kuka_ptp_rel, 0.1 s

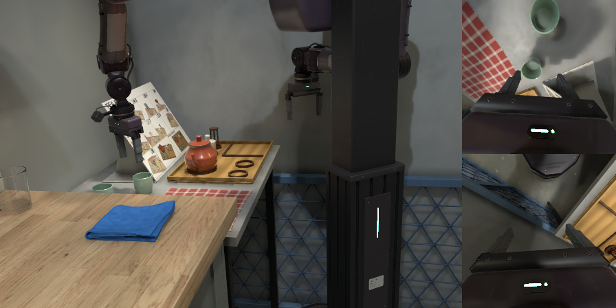R joints -4 1 -14 99 0 -95 13, 421 -137 132, 0 0 -100, 0 100 0, 110. L joints 52 87 -96 89 -45 1 26, 310 520 121, 2 -4 -100, 91 40 0, 75. Torso joints 930. Base. Camera -1028 701 515, 89 -33 -30, -37 -93 -7

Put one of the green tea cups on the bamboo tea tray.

L: PTP_REL {A1 -1.20, A2 0.03, A3 -0.52, A4 -3.08, A5 1.41, A6 2.04, A7 -2.54}
